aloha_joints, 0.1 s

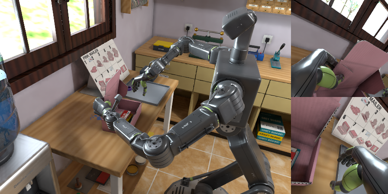R joints 88 41 -102 113 45 -81 98, 506 -166 928, 2 0 -100, 95 -32 2, 54, tips 15 12 125, 21 81 125, 4 81 125, -13 82 122, -27 83 109. L joints 58 46 -74 86 -10 8 146, 602 88 993, 12 -94 -32, -98 -5 -21, 2, tips 13 -39 123, 18 -56 125, 3 -56 123, -14 -55 122, -27 -57 109. Torso joints 436. Base. Camera 141 1022 1644, 22 -83 -52, -96 -29 5
[1.007, 0.805, -1.285, 1.502, -0.167, 0.144, 2.541, 0.02, 0.013, -0.039, 0.123, 0.018, -0.056, 0.125, 0.003, -0.056, 0.123, -0.014, -0.055, 0.122, -0.027, -0.057, 0.109, 1.540, 0.722, -1.779, 1.974, 0.781, -1.421, 1.711, 0.56, 0.015, 0.012, 0.125, 0.021, 0.081, 0.125, 0.004, 0.081, 0.125, -0.013, 0.082, 0.122, -0.027, 0.083, 0.109, 0.436, 0.000, 0.000, 0.000]

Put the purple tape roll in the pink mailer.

[0.994, 0.799, -1.278, 1.492, -0.170, 0.147, 2.534, 0.00, 0.012, -0.065, 0.111, 0.020, -0.039, 0.117, 0.004, -0.048, 0.120, -0.013, -0.051, 0.120, -0.027, -0.057, 0.109, 1.519, 0.761, -1.767, 1.895, 0.793, -1.429, 1.727, 0.57, 0.015, 0.012, 0.125, 0.021, 0.081, 0.125, 0.004, 0.081, 0.125, -0.013, 0.083, 0.122, -0.027, 0.083, 0.109, 0.439, 0.000, 0.000, 0.000]
